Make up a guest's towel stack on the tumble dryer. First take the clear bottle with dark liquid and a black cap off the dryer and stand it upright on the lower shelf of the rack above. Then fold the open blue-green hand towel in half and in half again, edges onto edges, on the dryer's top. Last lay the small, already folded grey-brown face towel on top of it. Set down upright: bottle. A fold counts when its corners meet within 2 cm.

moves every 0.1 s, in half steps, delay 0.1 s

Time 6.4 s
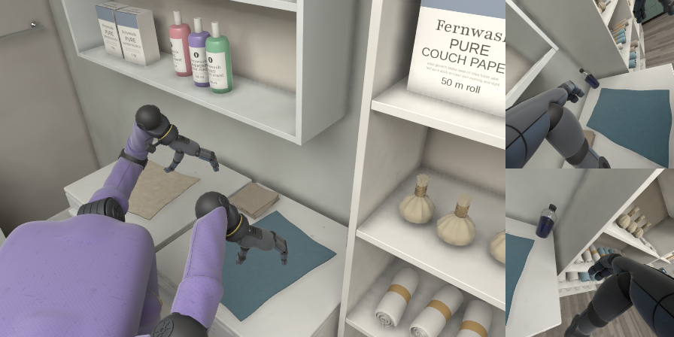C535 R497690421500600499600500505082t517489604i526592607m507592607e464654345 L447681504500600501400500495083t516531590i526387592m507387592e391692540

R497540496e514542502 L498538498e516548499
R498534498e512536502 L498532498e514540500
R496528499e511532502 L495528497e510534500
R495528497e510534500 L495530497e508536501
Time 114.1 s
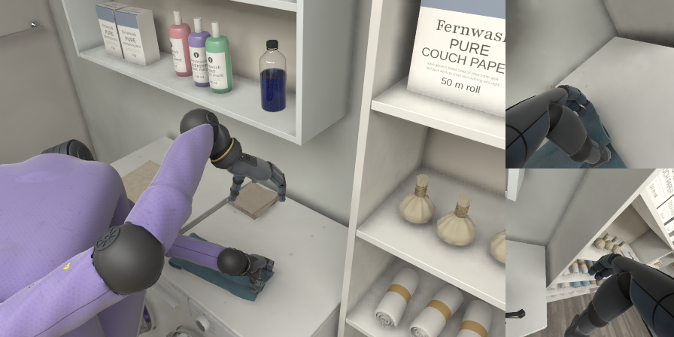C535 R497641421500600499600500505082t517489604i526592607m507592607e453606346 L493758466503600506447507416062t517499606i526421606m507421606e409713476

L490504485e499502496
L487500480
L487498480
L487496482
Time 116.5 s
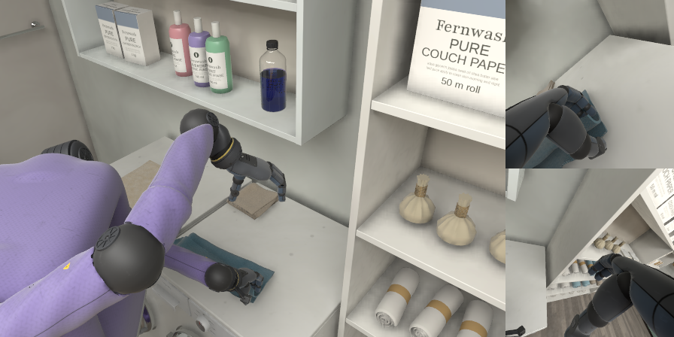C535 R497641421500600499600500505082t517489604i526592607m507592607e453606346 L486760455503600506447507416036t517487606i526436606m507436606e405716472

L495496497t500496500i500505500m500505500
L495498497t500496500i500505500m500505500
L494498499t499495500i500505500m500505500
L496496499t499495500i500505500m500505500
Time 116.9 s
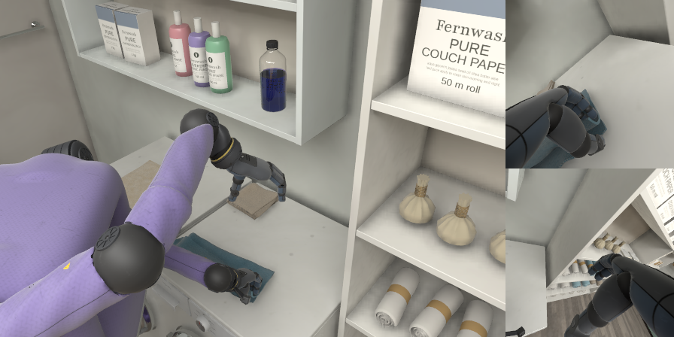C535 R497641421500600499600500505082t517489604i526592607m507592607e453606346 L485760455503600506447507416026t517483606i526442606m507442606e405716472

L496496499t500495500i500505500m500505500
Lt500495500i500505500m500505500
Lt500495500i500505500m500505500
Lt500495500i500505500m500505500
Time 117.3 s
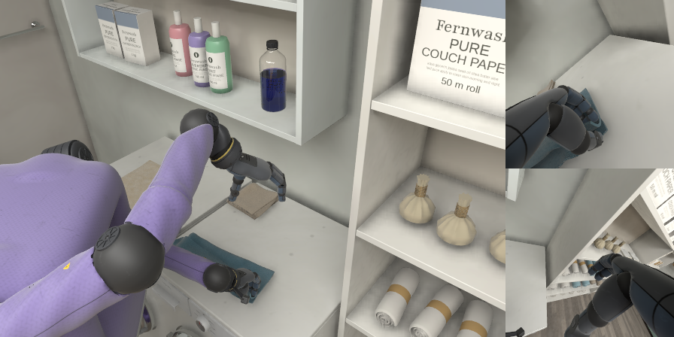C535 R497641421500600499600500505082t517489604i526592607m507592607e453606346 L485760455503600506447507416014t517477606i526448607m507448607e405716472

Lt500495500i500505500m500505500
Lt500495500i500505500m500505500
Lt500494500i500505500m500505500
Lt500494500i500505500m500505500
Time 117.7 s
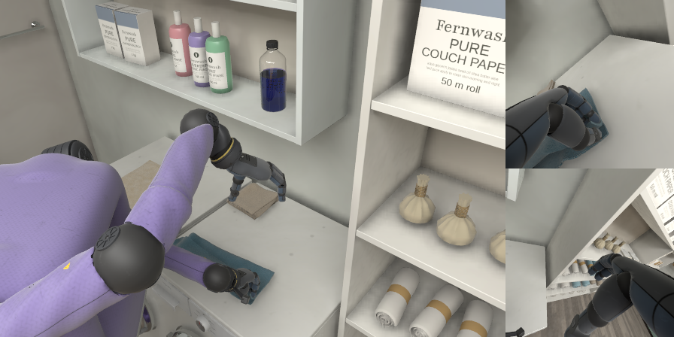C535 R497641421500600499600500505082t517489604i526592607m507592607e453606346 L485760455503600506447507416004t517472606i526453607m507453607e405716472

Lt500493500i500506500m500506500
Lt500491497i500505497m500504498
Lt502477491i500515492m500510495
Lt504466483i500523485m500515492
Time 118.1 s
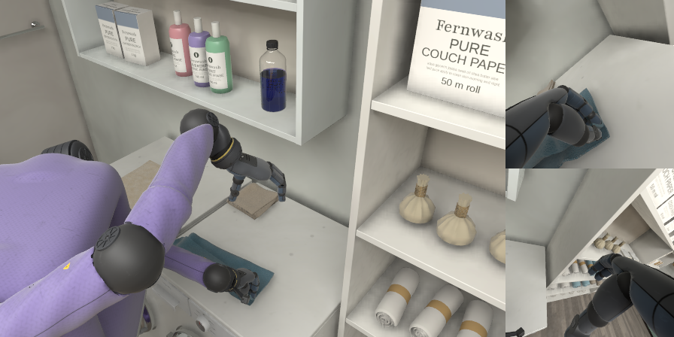C535 R497641421500600499600500505082t517489604i526592607m507592607e453606346 L485760455503600506447507416002t517472607i526454608m507454608e405716472

Lt504463481i500525484m500516492
hold
hold
L496480501
L494462503
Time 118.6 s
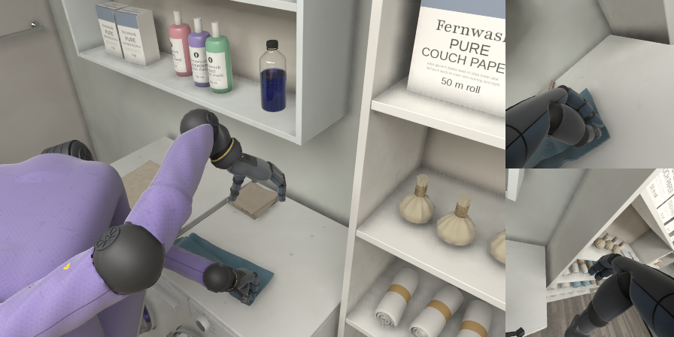C535 R497641421500600499600500505082t517489604i526592607m507592607e453606346 L485760455503600506447507416000t517471607i526455608m507455608e405716472

L495458505
L495458507
L500456512
L505458517
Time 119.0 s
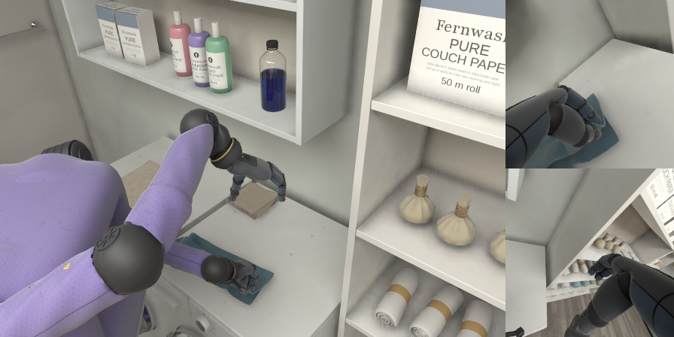C535 R497641421500600499600500505082t517489604i526592607m507592607e453606346 L484752456504600506447507416000t517471607i526455608m507455608e405716473

L510462525e516490522
L513464530
L513464530
L513466532
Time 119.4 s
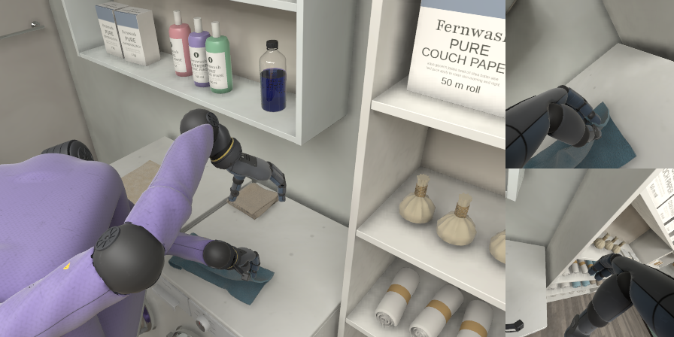C535 R497641421500600499600500505082t517489604i526592607m507592607e453606346 L486743461503600506447507415000t517471607i526455608m507455608e407714478

L516470534
L518472536
L518476538
L520482537
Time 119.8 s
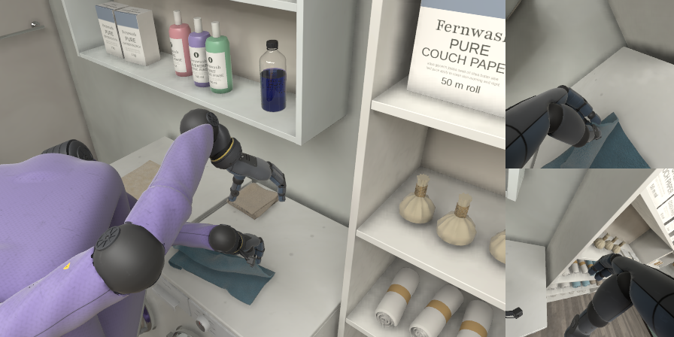C535 R497641421500600499600500505082t517489604i526592607m507592607e453606346 L490737469503600506447506415000t517471607i526455608m507455608e410712482

L520486537
L520486539
L520486539
L518488538
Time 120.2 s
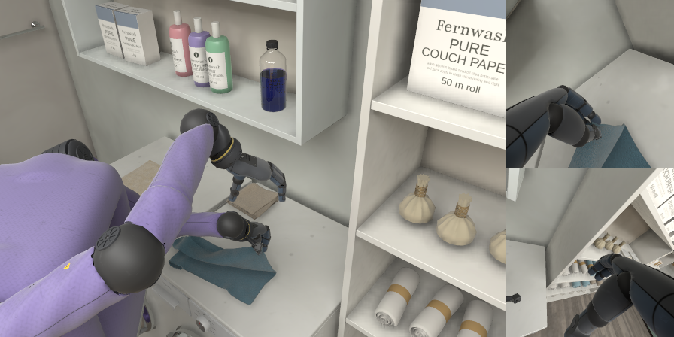C535 R497641421500600499600500505082t517489604i526592607m507592607e453606346 L495734478503600505447506415000t517471607i526455608m507455608e413709485

L512490522
L503494506
hold
hold
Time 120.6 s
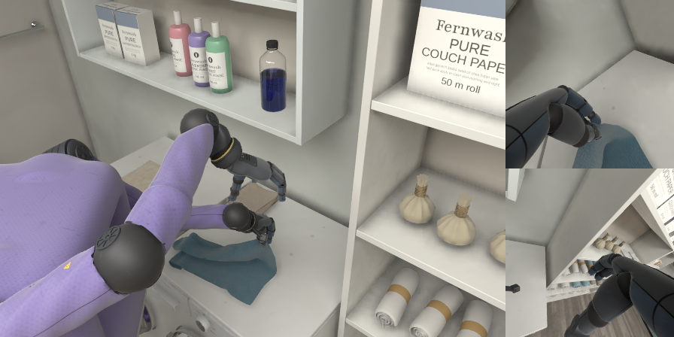C535 R497641421500600499600500505082t517489604i526592607m507592607e453606346 L498733483503600505447506415000t517471607i526455608m507455608e414708487

hold
hold
hold
L491508483504500497500
L483520470507500495500e489508492
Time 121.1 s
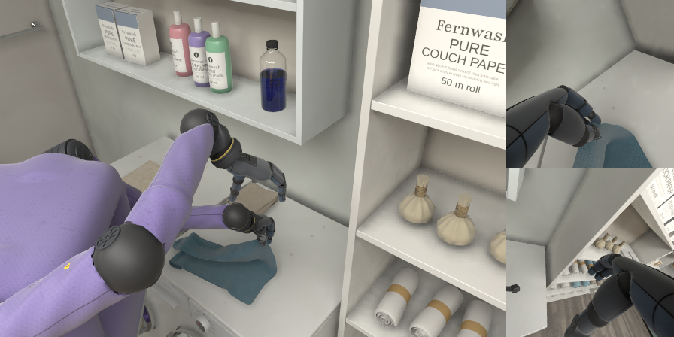C535 R497641421500600499600500505082t517489604i526592607m507592607e453606346 L498733483504600506447507415000t517471607i526455608m507455608e414708487

L482526464509500493500
L483524466509500493500
L483524466509500494500
L483526468509500494500
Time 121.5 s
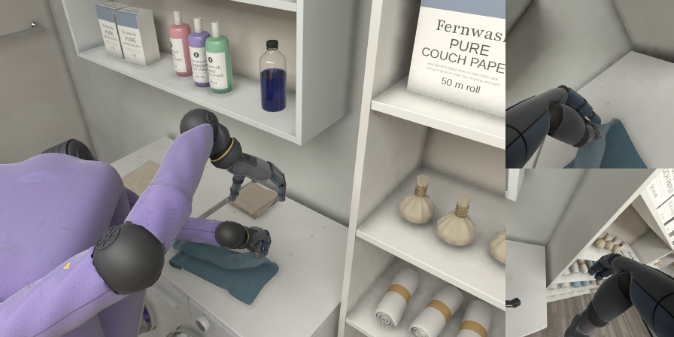C535 R497641421500600499600500505082t517489604i526592607m507592607e453606346 L495739476509599512447515416000t517471607i526455608m507455608e411710485

L483528466509500494500
L485526468509500494500
L485526468509500494500
L483528468509500493500
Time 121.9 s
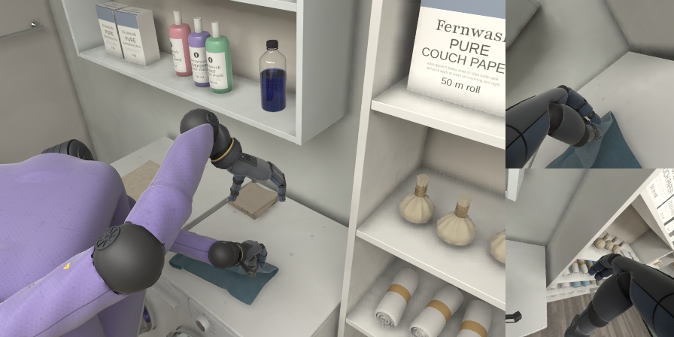C535 R497641421500600499600500505082t517489604i526592607m507592607e453606346 L492746469513597519448523418000t517471607i526455608m507455608e408713480

L485526470509500493500
L485526470509500494500
L485526472507500495500
L485524472507500495500
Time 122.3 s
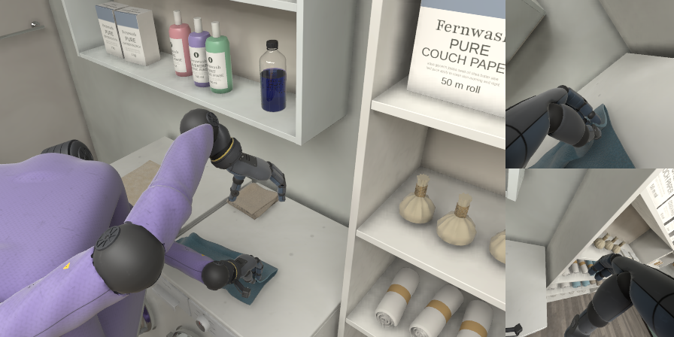C535 R497641421500600499600500505082t517489604i526592607m507592607e453606346 L489752463517595526449531420000t517471607i526455608m507455608e405715476

L488522474507500495500
L488522474507500495500
L486522474507500495500
L486520476506500497500e505500483
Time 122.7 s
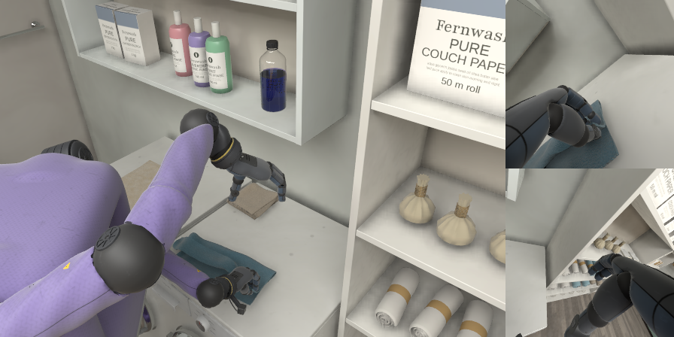C535 R497641421500600499600500505082t517489604i526592607m507592607e453606346 L486758457521593531451538422000t517471607i526455608m507455608e404716471

L492510485504500497500
hold
hold
hold
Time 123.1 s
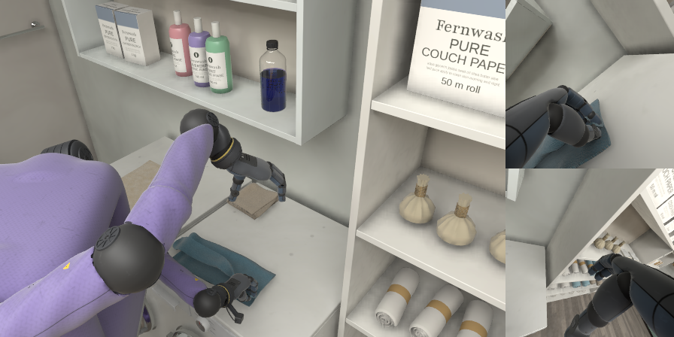C535 R497641421500600499600500505082t517489604i526592607m507592607e453606346 L485760455523591533451540422000t517470607i526455608m507455608e404716469

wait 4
L497498494
L494498491
L492498489
L492498489
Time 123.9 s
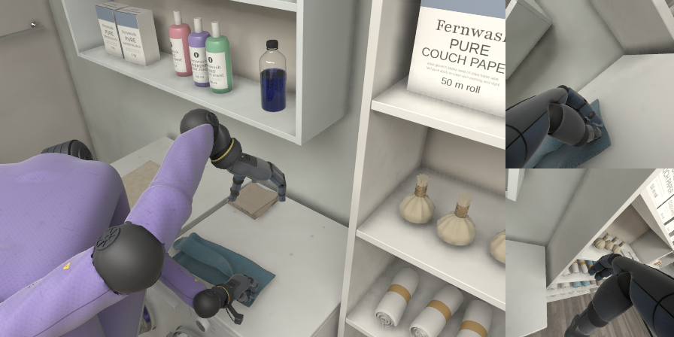C535 R497641421500600499600500505082t517489604i526592607m507592607e453606346 L485760454523592533451540422000t517470607i526455608m507455608e404716468

L495496493
hold
hold
hold
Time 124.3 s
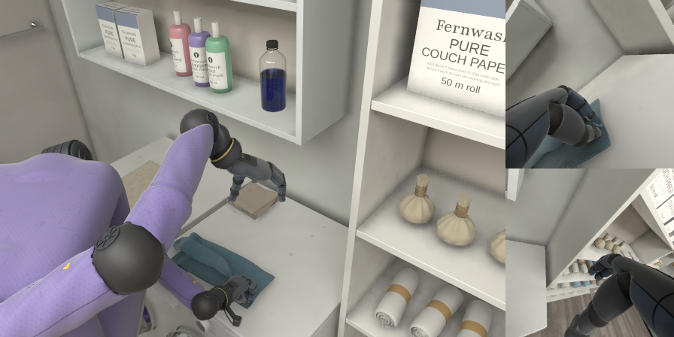C535 R497641421500600499600500505082t517489604i526592607m507592607e453606346 L484760453523592533451540422000t517470607i526455608m507455608e404716467

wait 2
Lt504467484i500521486m500513493
Lt501486494i500505494m500499497
Lt500509499i500485498m500484499
Lt500517499i500479498m500479499
Lt500522500i500478499m500481499
Lt500514500i500487500m500488500
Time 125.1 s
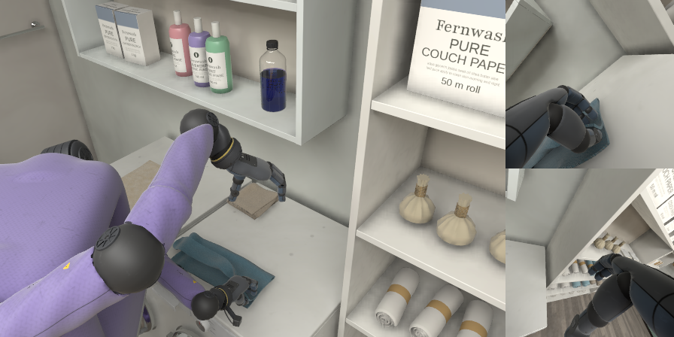C535 R497641421500600499600500505082t517489604i526592607m507592607e453606346 L484760453523592533451540422024t517479606i526439607m507439607e404716467

Lt500506500i500495500
Li500499500
Lt500499500m500501500
Lt500499500i500501500
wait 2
L495468495491500507500
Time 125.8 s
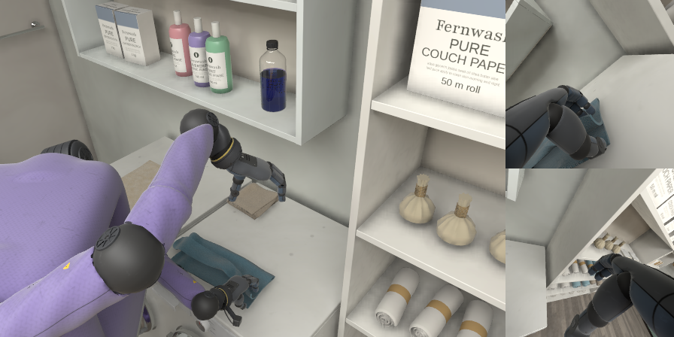C535 R497641421500600499600500505082t517489604i526592607m507592607e453606346 L484760453523592533451540422040t517488606i526432607m507432607e404716467

L493438491482500513500
L493430491478500514500
L493436493480500513500
L495458497487500510500
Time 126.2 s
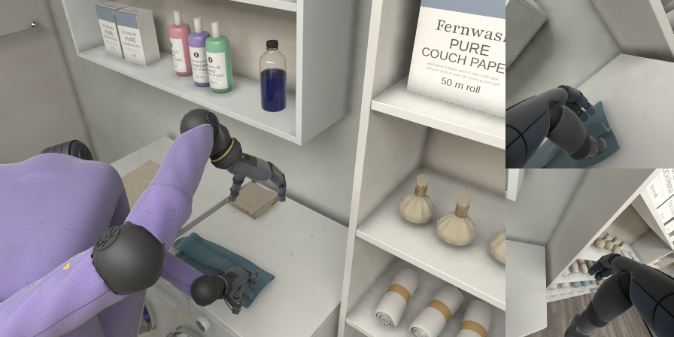C535 R497641421500600499600500505082t517489604i526592607m507592607e453606346 L483750451515596522449527418040t517488606i526432607m507432607e403716469

hold
hold
L498498498
L498498500500502500500t500506500i500494500m500494500
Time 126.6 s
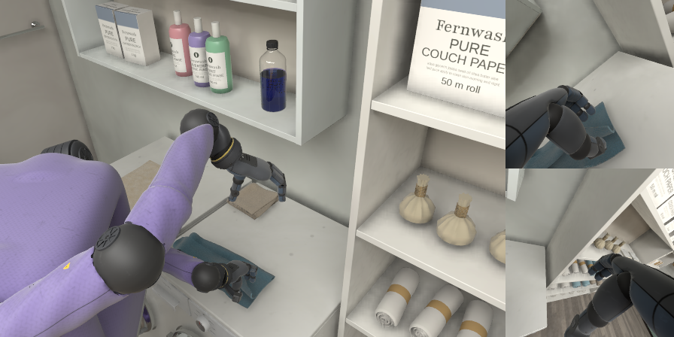C535 R497641421500600499600500505082t517489604i526592607m507592607e453606346 L482745450511598517448520417040t517488606i526432607m507432607e404716469

L501498506500516500500
L502498514500528502500e493496546
L503500518499534504500
L505498519499536504500
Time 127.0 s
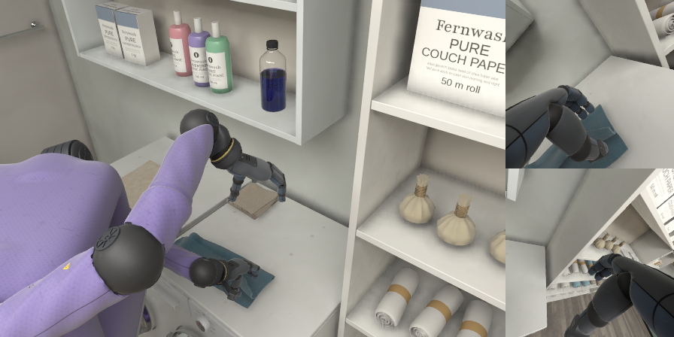C535 R497641421500600499600500505082t517489604i526592607m507592607e453606346 L483745453512598515436519425050t517493606i526427607m507427607e403716474

L505498517498536502500
L504500515498536502500
L503500518501536504500
L503498518501534504500
